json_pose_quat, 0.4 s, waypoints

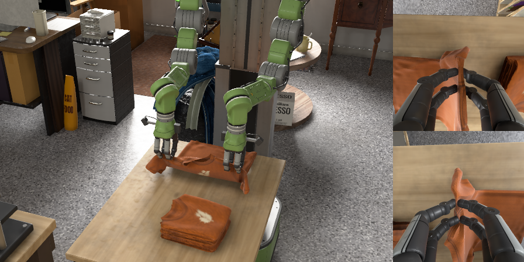R 525 -132 106, -1 0 -100, -100 0 1, 0, tips 19 -9 144, 18 5 143, -18 9 144, -18 -6 143. L 520 115 106, -1 0 -100, 100 0 -1, 0, tips 18 8 145, 18 -8 144, -18 -7 144, -18 8 144. Base. Camera 1818 423 1024, -82 -28 -50, -33 94 1
{"right": {"position": [0.525, -0.132, 0.106], "rotation": [0.002, 0.708, -0.706, -0.002], "gripper": 0.000, "thumb": [0.019, -0.009, 0.144], "index": [0.018, 0.005, 0.143], "middle": [-0.018, 0.009, 0.144], "ring": [-0.018, -0.006, 0.143]}, "left": {"position": [0.520, 0.115, 0.106], "rotation": [0.002, -0.706, -0.708, 0.002], "gripper": 0.000, "thumb": [0.018, 0.008, 0.145], "index": [0.018, -0.008, 0.144], "middle": [-0.018, -0.007, 0.144], "ring": [-0.018, 0.008, 0.144]}, "base": [0.000, 0.000, 0.000]}

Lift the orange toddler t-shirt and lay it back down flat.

{"right": {"position": [0.558, -0.132, 0.070], "rotation": [0.001, 0.709, -0.706, -0.001], "thumb": [0.019, 0.011, 0.132], "index": [0.018, -0.021, 0.126], "middle": [-0.018, -0.021, 0.125], "ring": [-0.018, 0.023, 0.125]}, "left": {"position": [0.556, 0.115, 0.071], "rotation": [0.001, -0.706, -0.708, 0.001], "thumb": [0.018, -0.014, 0.132], "index": [0.018, 0.023, 0.124], "middle": [-0.018, 0.023, 0.125], "ring": [-0.018, -0.023, 0.125]}}
